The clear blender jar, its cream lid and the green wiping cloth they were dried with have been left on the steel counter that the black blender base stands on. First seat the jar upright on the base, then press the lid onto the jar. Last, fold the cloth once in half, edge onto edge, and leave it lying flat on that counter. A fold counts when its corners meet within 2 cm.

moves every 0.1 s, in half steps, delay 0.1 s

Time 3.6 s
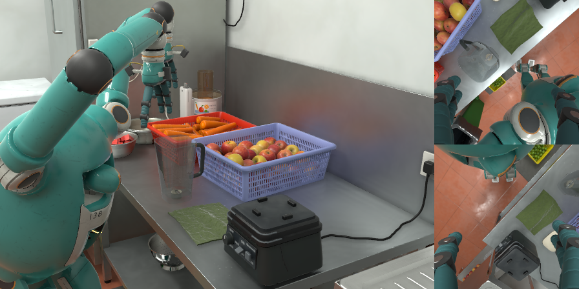C520 R460592565500600501528499596126t500425646i512574647m488574647e435550496 L457588630500600500473500404126t500575645i512426647m488426647e415558685

hold
Lt500502499i500498499m500498499
Lt500510494i500490495m500490495
Lt500519488i500480489m500480489
Lt500523483i500476484m500476484
Lt500518485i500481486m500481486
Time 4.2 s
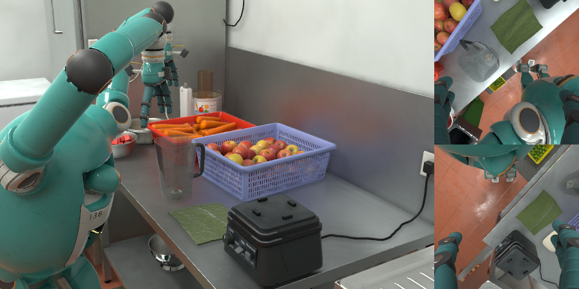C520 R460592565500600501528499596126t500425646i512574647m488574647e435550496 L457588630500600500473500404126t500588638i512413640m488413640e415558685

hold
hold
hold
L500502500t500499500i500501500m500501500
R499500497 L503510504499496502500t500495504i500506503m500506503
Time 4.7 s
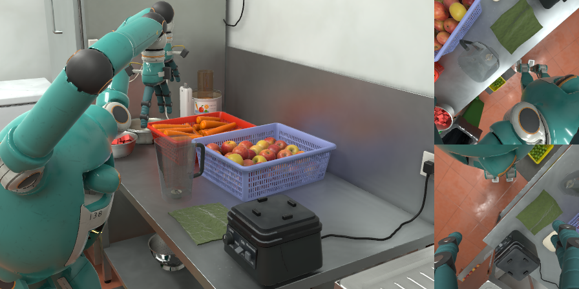C520 R460592565500600501528499596126t500425646i512574647m488574647e435550496 L457588630500600500473499404126t500602626i512400630m488400630e415558685

R500502496499500497500 L505524507499490502500i500506503m500506503e522522519
R499504493498498495500 L509542513497482505500t500495505i500506503m500506503e535540534
R496504489497498492500 L515556520497476507500t500496504i500503502m500503502
R494504484497496488500 L515560529497472510500
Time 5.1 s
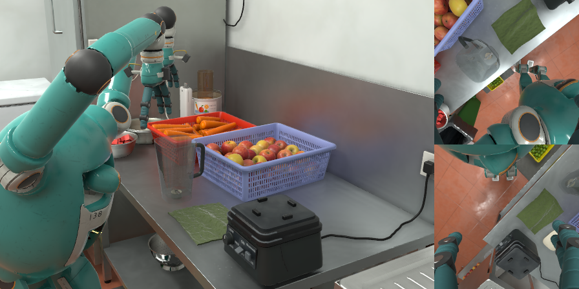C520 R460593564502600500528499596126t500425646i512574647m488574647e434550495 L458593631498600498480498402126t500597629i512408634m488408634e420563689

R494506480498496486500 L512560535498468513500t500496504
R494506475496496485500 L509556537499466515500t500497502i500503502m500503502
R492508472494496484500 L510554540499468515500t500498502i500501500m500501500
R492508472495496482500 L509554542499468515500i500499500m500499500
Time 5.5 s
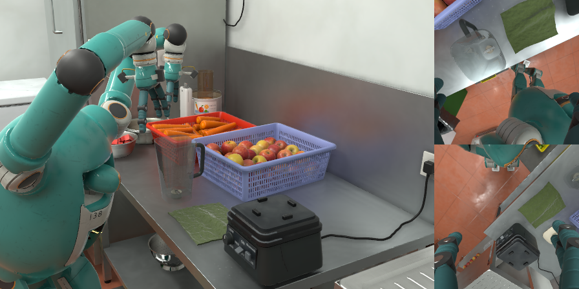C520 R459594559513599498525499597126t500425646i512574647m488574647e431549490 L461606639489599494505495400126t500593634i512409636m488409636e420570695

R492508472495494482500 L509554542498468517500i500499499m500499499
R492508474494494484500 L509552542501468516500
R495508478496496485500 L509550542501470516500
R495506482497498488500 L508546539499472515500
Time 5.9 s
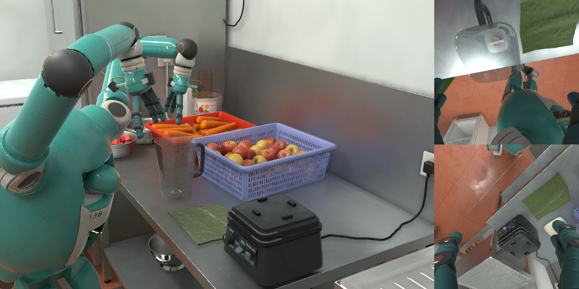C520 R457596552527596494521500598126t500425646i512574647m488574647e426548482 L463619649477597489532497405126t500592635i512410636m488410636e413569694

R496504485497498492500 L506542534498474513500
R498502490498498495500e503508490 L503532526500482509500
R498502495e510510494 L501520516502488505500
Re508506497 L501508507501494503500
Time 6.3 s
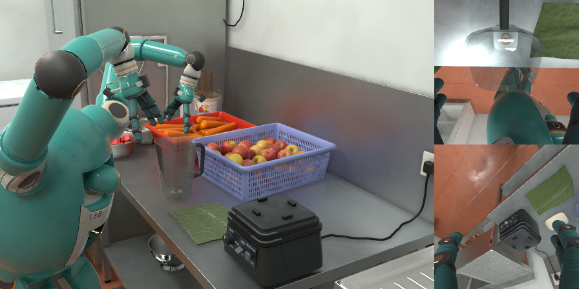C520 R456597550533594494519500598126t500425646i512574647m488574647e425549480 L464627655471594483547499412126t500592635i512410635m488410635e413569694

R500500500
hold
hold
L502510501
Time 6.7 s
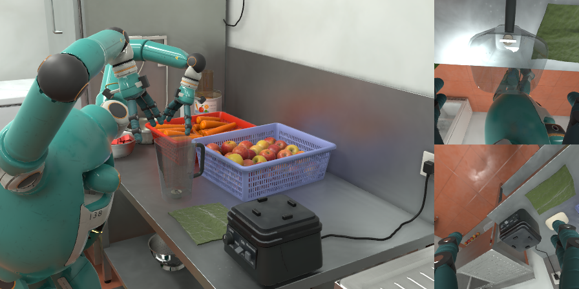C520 R456597549533594494519500598126t500425646i512574647m488574647e426550480 L464628656470594483550500413126t500592635i512410635m488410635e413568694

L501520503
L501530503
L501538503
L500542500
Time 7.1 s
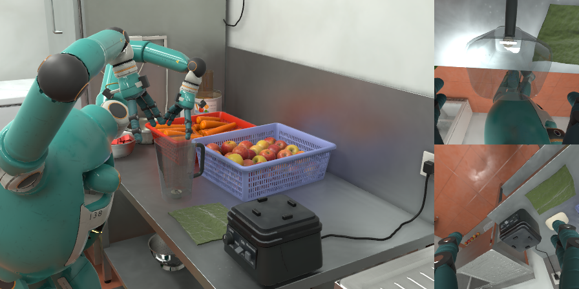C520 R456597549533594493519500598126t500425646i512574647m488574647e426550480 L464633657470594483550500413126t500592635i512410635m488410635e413568694

L500540500
L500532500
L500522500
L500512500
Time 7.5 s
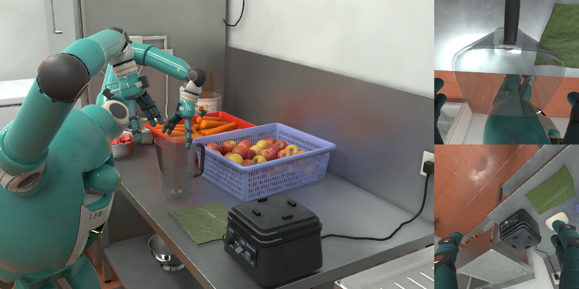C520 R456597550533594493519500598126t500425646i512574647m488574647e426550480 L465641657470594483550500413126t500592635i512410635m488410635e415569694

hold
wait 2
Lt500490507i500507506m500507506
Lt500487509i500511508m500511508
Lt500487509i500511508m500511508
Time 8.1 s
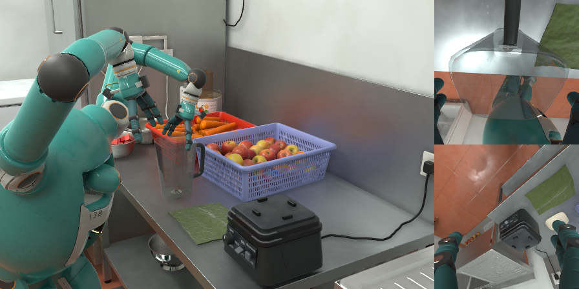C520 R456597549533594493519500598126t500425646i512574647m488574647e426550480 L465642657470594483550500413126t500590636i512410636m488410636e416569694

Lt500487506i500513507m500513507
Lt500488503i500512505m500512505
Lt500493501i500512503m500512503
Lt500506498i500498500m500499500
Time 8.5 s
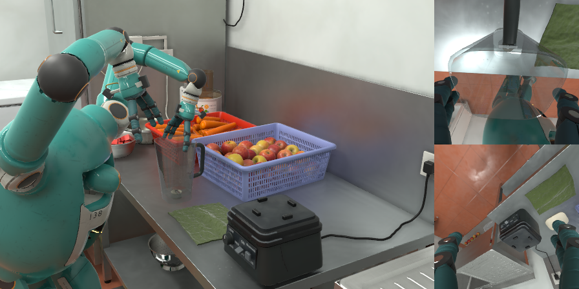C520 R456597549533594493519500598126t500425646i512574647m488574647e426550480 L465642657470594483550500413126t500575645i512424645m488424645e416569694

Lt500494503i500505502m500505502
Lt500478507i500514505m500514505
Lt500468507i500526506m500525506
hold
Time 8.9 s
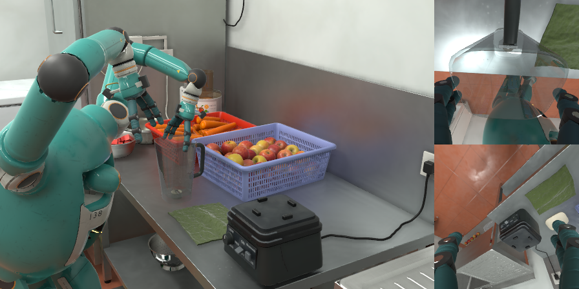C520 R456597549533594493519500598126t500425646i512574647m488574647e426550480 L465642657470594483550500413126t500575645i512426646m488426646e416569694

Lt500464507i500532506m500532506
Li500531506
Lt500463507i500530506
Li500529506m500530505
Le498508504
Le498522513
Le501532521
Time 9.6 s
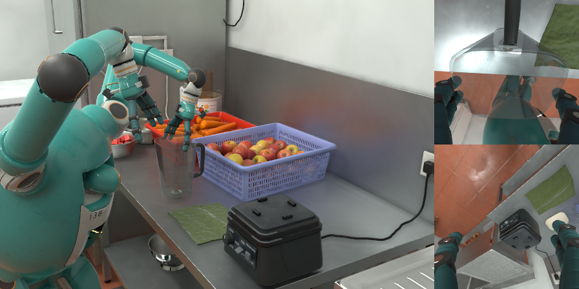C520 R456597549533594494519500598126t500425646i512574647m488574647e426550480 L465642657470594483550500413126t500576645i512428646m488428646e415571695

Le501532521
Le504532520
L501500498e505532518
L501500498501500498500e504530515
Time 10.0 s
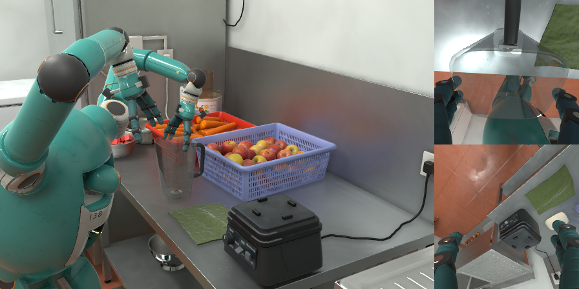C520 R456597549533594494519500598126t500425646i512574647m488574647e426550480 L464642657470594483550500413126t500576645i512428646m488428646e416577699

Le502530514
Le505530513
Le506530512
Le506528510
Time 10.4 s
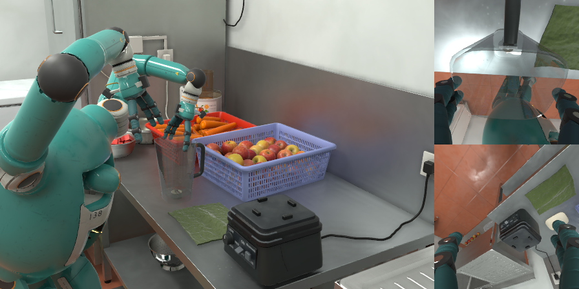C520 R456597549533594493519500598126t500425646i512574647m488574647e426550480 L464642657471594483550500413126t500576645i512428646m488428646e416583702

L501498498e505526507
L503488499500496500500e505516504
L504474497500490500500
L511452487500482500500
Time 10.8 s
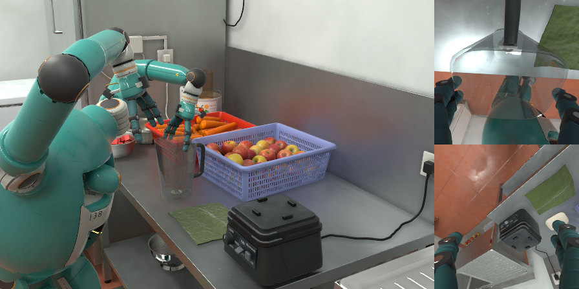C520 R456597550533594493519500598126t500425646i512574647m488574647e426550480 L465642657471594482551500414126t500576645i512428646m488428646e417589704

L518432476500476500500
L532426460500470500500
L544432446500466500500
L550438438500468500500
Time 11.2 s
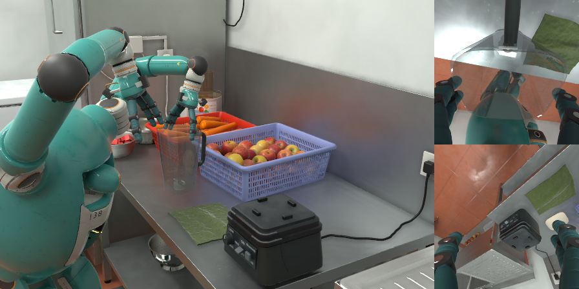C520 R456597550533594493519500598126t500425646i512574647m488574647e426550480 L469629651474594478565500424126t500576645i512428646m488428646e422587703

L553444432500468500500
L554448430498468499500
L554452429499470497500
L555454427499470497500
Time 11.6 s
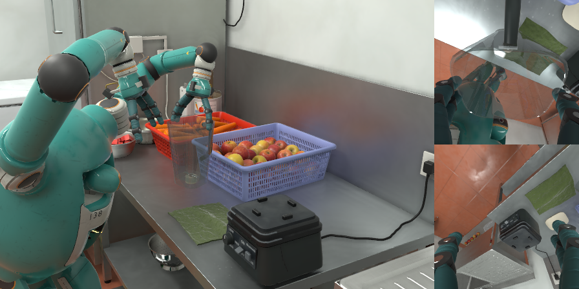C520 R456597550533594493519500598126t500425646i512574647m488574647e426550480 L480617637480594472582501442126t500576645i512428646m488428646e439586699

L555454427498470499500
L555454427498470499500
L553456426501472498500e570484447
L553458426501472498500
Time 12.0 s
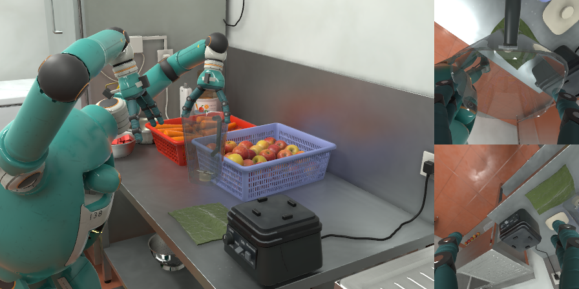C520 R456597550533594493519500598126t500425646i512574647m488574647e426550480 L493607621487594468593501462126t500576645i512428646m488428646e458585690

L554458424499470497500
L556460425499470497500
L556462425499472497500
L554464424498470499500
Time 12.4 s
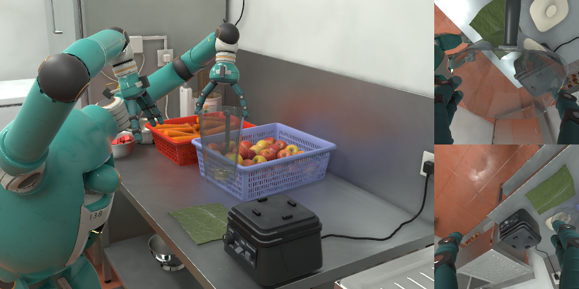C520 R456597550533594493519500598126t500425646i512574647m488574647e426550480 L507598602495594466599500487126t500576645i512428646m488428646e474580672

L555466422500470500500
L555472422501470498500
L556476420499470497500
L556482420499470497500
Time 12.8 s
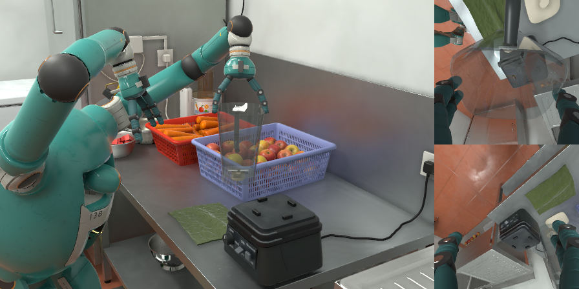C520 R456597550533594493519500598126t500425646i512574647m488574647e426550480 L518592587501594466600501507126t500576645i512428646m488428646e481576658

L557488419499470497500
L557498419501470498500
L554502420501470498500
L551508427499470497500
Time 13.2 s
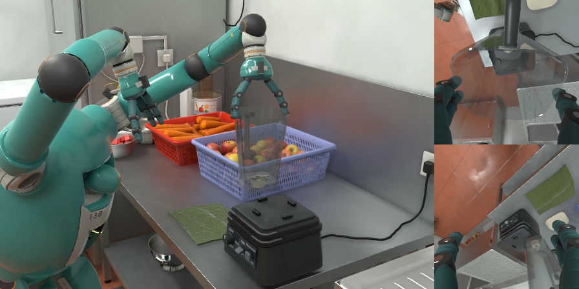C520 R456597550533594493519500598126t500425646i512574647m488574647e426550480 L531590569509594467596501529126t500576645i512428646m488428646e486573638

L544512437499472497500
L532514456498480499500
L518510476498488499500
L509502491
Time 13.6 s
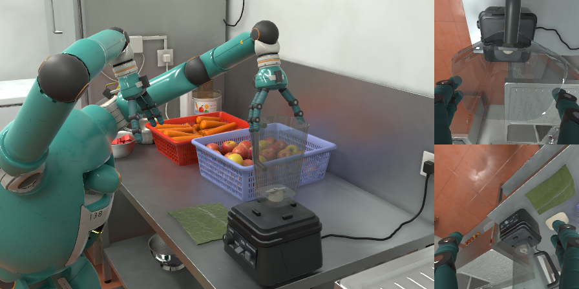C520 R456597549533594493519500598126t500425646i512574647m488574647e426550480 L541593555515594469588502548126t500576645i512428646m488428646e487573621

hold
hold
hold
L497498501
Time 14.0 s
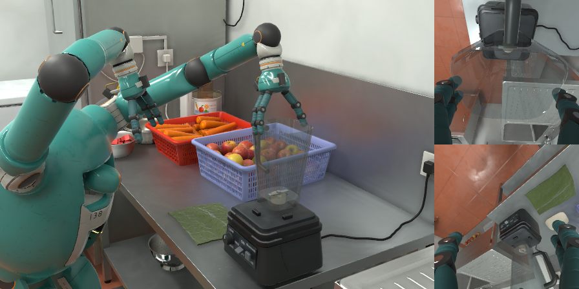C520 R456597549533594493519500598126t500425646i512574647m488574647e426550480 L542594553516594469587501550126t500576645i512428646m488428646e487573619

L496500503
L495502502502498501500
L493504501
L493506501
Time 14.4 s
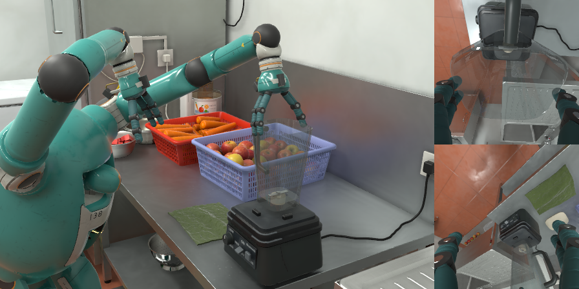C520 R456597550533594493519500598126t500425646i512574647m488574647e426550480 L542595553516594470586501550126t500576645i512428646m488428646e487573620

L495506502
L495504502501498503500
L496504500
L498506499500500500500
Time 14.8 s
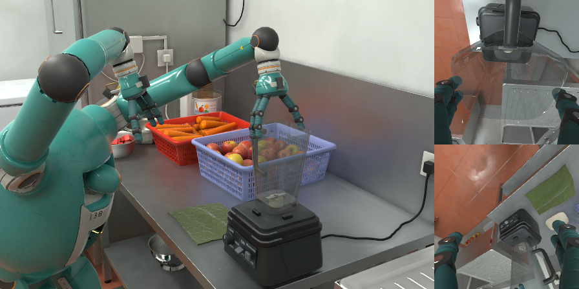C520 R456597550533594493519500598126t500425646i512574647m488574647e426550480 L541597554516594471586502551126t500576645i512428646m488428646e487574621

L499506502
L499506502e499498506
L497506501e498500508
L497506501e499500506
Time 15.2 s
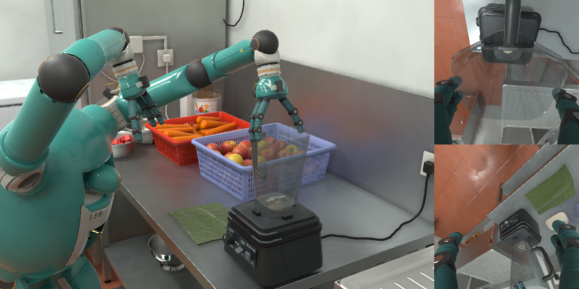C520 R456597549533594493519500598126t500425646i512574647m488574647e426550480 L541599554516594470586502551126t500576645i512428646m488428646e488575623

L499508502
L500504500
L500508500
L500496500
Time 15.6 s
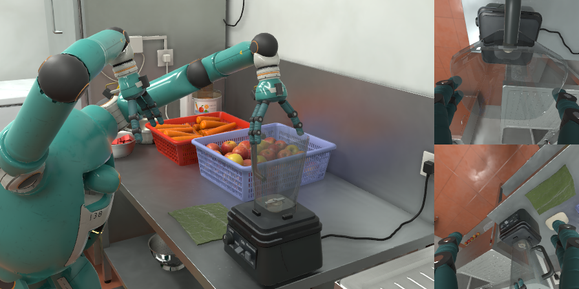C520 R456597550533594493519500598126t500425646i512574647m488574647e426550480 L541601554516594470586502551126t500576645i512428646m488428646e488575624

hold
Lt500463507m500531505
hold
hold
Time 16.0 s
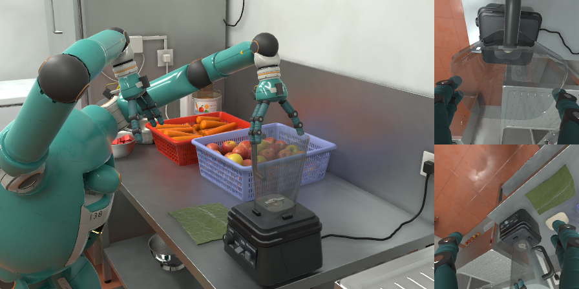C520 R456597549533594494519500598126t500425646i512574647m488574647e426550480 L541601554516594471586502551126t500576645i512428646m488428646e488575623

hold
L500500500t500469507i500524505m500526505
Lt500487504i500510503m500511503
Lt500501500i500499500m500499500
Lt500502500i500498500m500498500
Lt500503499i500498500m500497500
Lt500503498i500497499m500497499
Lt500509494i500491495m500491495
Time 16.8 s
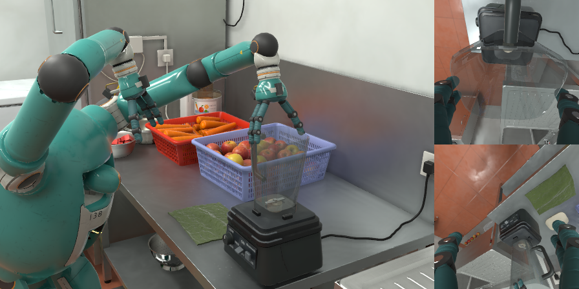C520 R456597549533594493519500598126t500425646i512574647m488574647e426550480 L541601554516594470586502551126t500579644i512425645m488425646e488575623

Lt500506496i500490495
Li500493496
Li500498498
Lt500499500
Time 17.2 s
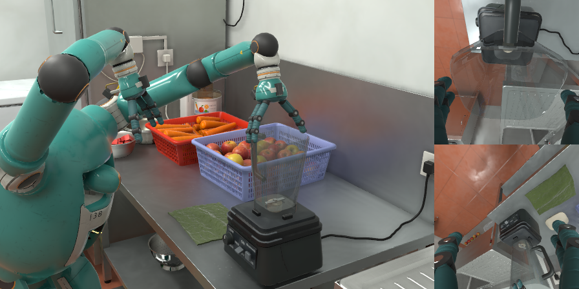C520 R456597549533594493519500598126t500425646i512574647m488574647e426550480 L541601554516594471586502551126t500586639i512416641m488417641e488575623

hold
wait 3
L497494501
L496486503
L496472505
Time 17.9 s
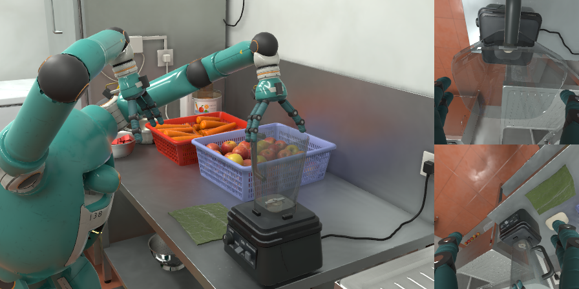C520 R456597549533594493519500598126t500425646i512574647m488574647e426550480 L540600554516594471586502551126t500585639i512416640m488416641e488575623

L495460506
L494464504
L496476503
L499488502
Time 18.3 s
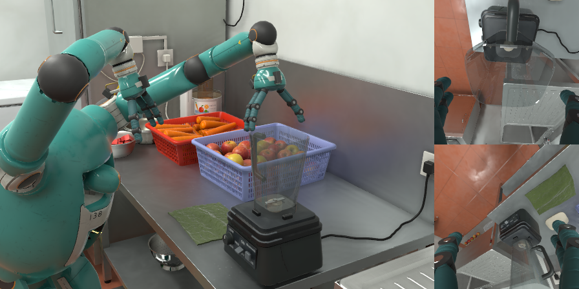C520 R456597549533594493519500598126t500425646i512574647m488574647e426550480 L539593555516594470586502551126t500585639i512416640m488416641e486572622

L499496502
hold
hold
L504494511502504501500t500499501i500500501m500503502
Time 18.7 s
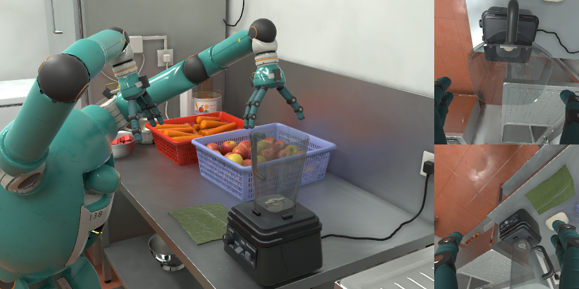C520 R456597549533594493519500598126t500425646i512574647m488574647e426550480 L539592555516594471586502551126t500585639i512416640m488416641e486571621

L507486528504508500500t500491506i500509506m500511506
L510480554508514502500t500490506i500511506m500512505
L514480578510520503500t500489505i500513505m500512504
L517494593513524502500t500491502i500512503m500509502
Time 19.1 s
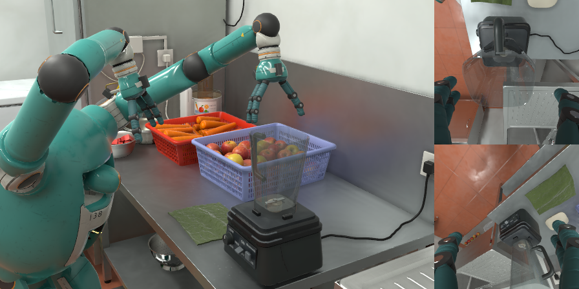C520 R456597549533594494519500598126t500425646i512574647m488574647e426550480 L541588566512596474591500542126t500575645i512426646m488428646e485569623

L519510598515526501500i500512501m500514501
L521528599515526501500t500496500i500512500m500513500
L521544595517526502500t500495500i500511500m500511500
L520562583517524502500t500490500i500511500m500511500
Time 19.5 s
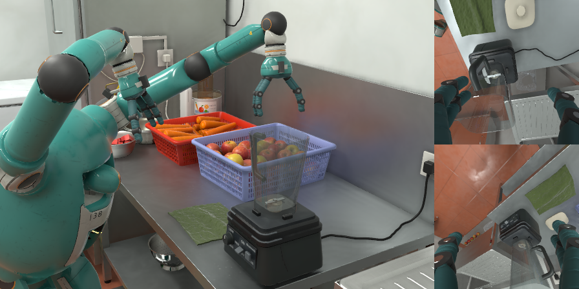C520 R456597549533594494519500598126t500425646i512574647m488574647e426550480 L545592585508598481597497525111t500569646i512439647m488441647e486571630

L515574570517522502500t500490500i500512500m500512500
L514586558517522502500t500491500i500511500m500512500
L511592550517522502500t500492500i500510500m500505500
L508596544518520500500t500492500i500505500m500504500
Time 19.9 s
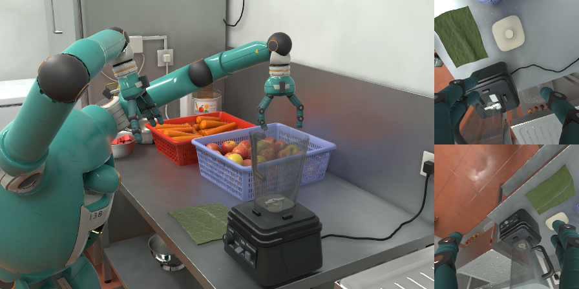C520 R456597550533594494519500598126t500425646i512574647m488574647e426550480 L548610600505600493600496507087t500557646i512452647m488454647e488578641

L508598539516520499500t500491499i500503500
L508600535516520499500t500490499
L506600534515518501500t500495500i500507500m500506500
L504600533515518501500t500499500i500501500m500501500
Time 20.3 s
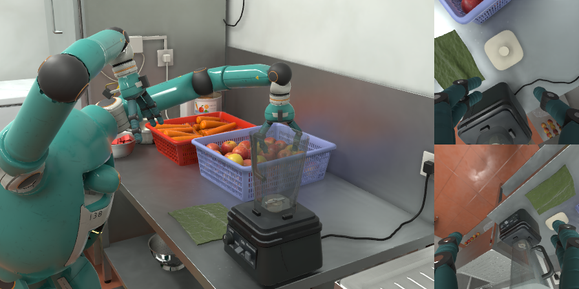C520 R456597549533594494519500598126t500425646i512574647m488574647e426550480 L550634610505600507599496490072t500546645i512457647m488457647e489589651

L504602533516520499500t500500501i500501500m500502500e502528519
L505602531516520499500t500498500i500498500m500498500e502530514
L503598530516518499500
R500500500 L501594529516516499500
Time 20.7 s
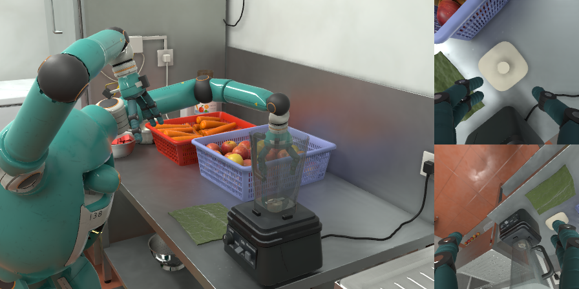C520 R456597549533594494519500598126t500425646i512574647m488574647e426550480 L551654617507598517597497477070t500545646i512458647m488458647e490595654

L502586528513516500500
L502562519509512500500
L501538512505506498500
L500516504503502499500
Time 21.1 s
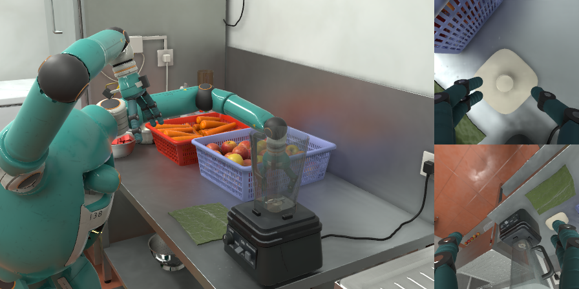C520 R456597550533594493519500598126t500425646i512574647m488574647e426550480 L552670622509596525594499467070t500544646i512458647m488457647e490602655

L499506502
hold
hold
hold
L500510500t500495500i500505500m500505500
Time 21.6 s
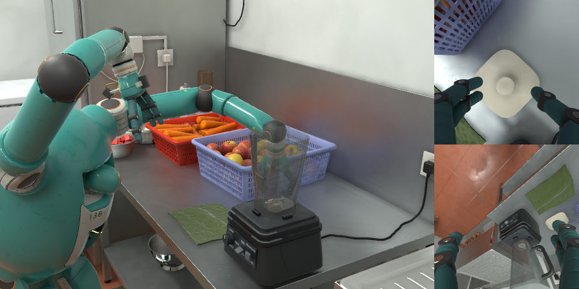C520 R456597549533594493519500598126t500425646i512574647m488574647e426550480 L551672622510596526594500466070t500544646i512458647m488457647e491603655

L500522500
L500538500t500495500m500505500
L498548499500502500500t500497500
L498550499t500491499i500507499m500507499
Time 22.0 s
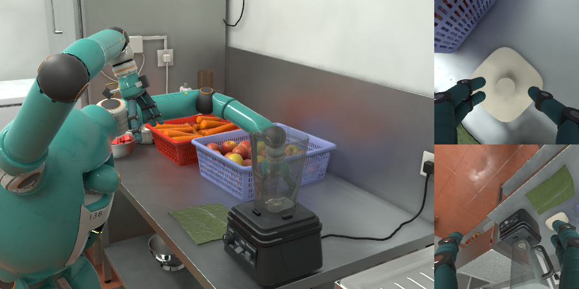C520 R456597549533594493519500598126t500425646i512574647m488574647e426550480 L551678622509596526594500466061t500540646i512462647m488462647e491605655

L500542500t500497500i500503500m500503500
L500534500t500501500i500499500m500499500
L500526500i500497500m500497500
L500514500m500498500
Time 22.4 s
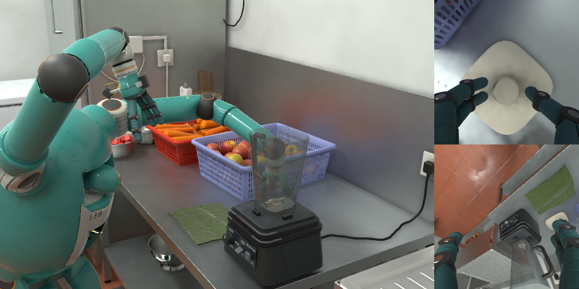C520 R456597550533594493519500598126t500425646i512574647m488574647e426550480 L551687622510596526594500466055t500537645i512464647m488464647e492610654

L500504500
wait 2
Lt500496500i500504500m500504500
Lt500488500i500512500m500512500
Lt500488500i500512500m500512500
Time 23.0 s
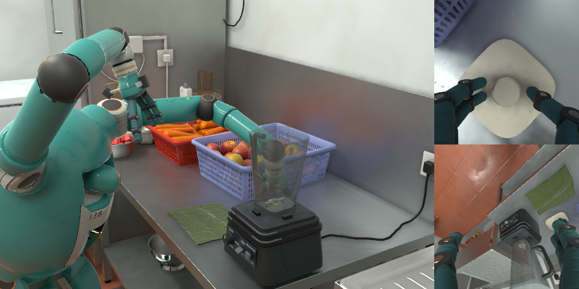C520 R456597549533594493519500598126t500425646i512574647m488574647e426550480 L551688622510596526594500466054t500536646i512465646m488465647e492611654

Lt500488500i500512500m500512500
Lt500488500i500512500m500512500
Lt500499500i500505500m500501500
Lt500489496i500507497m500508497
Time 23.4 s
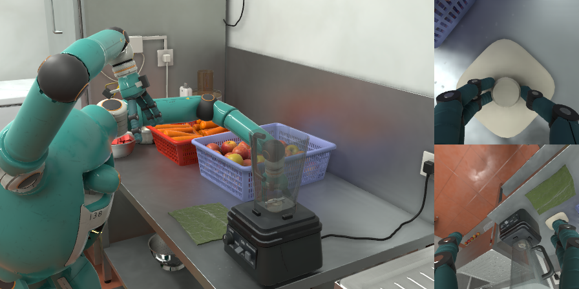C520 R456597549533594493519500598126t500425646i512574647m488574647e426550480 L551688622510596526594500466034t500526647i512475648m488475648e492611654

Lt500477490i500516494m500517494
Lt500469485i500522491m500523491
hold
Lt500471487i500523492m500524491
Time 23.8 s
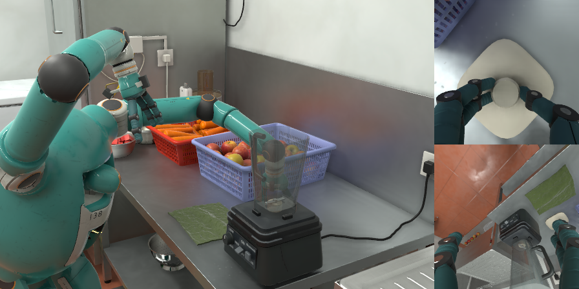C520 R456597549533594493519500598126t500425646i512574647m488574647e426550480 L551688622510596526594500466030t500524645i512477646m488476646e492611654

hold
hold
L500488500500502500500
L501470498500504500500
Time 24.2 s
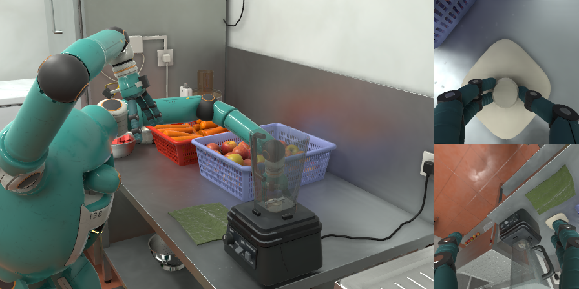C520 R456597550533594493519500598126t500425646i512574647m488574647e426550480 L551688622510596526594500466028t500522644i512478646m488477646e492611654

L500444496500508500500
L500422491500514500500
L502406487500520500500
L501398485502524501500e492448503
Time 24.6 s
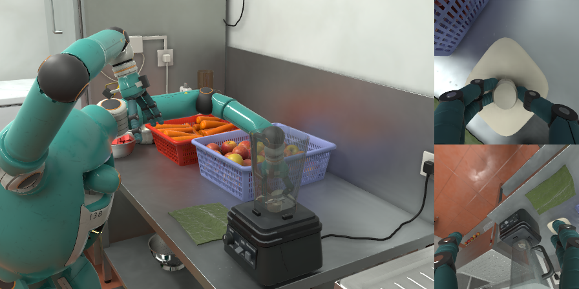C520 R456597550533594493519500598126t500425646i512574647m488574647e426550480 L552674621512596525591499458025t500521644i512480646m488477646e491605655

L501396480502526501500e492448498
L501398479500526500500t500477489i500514494m500524491
L501396479500528500500
L500398478502528501500
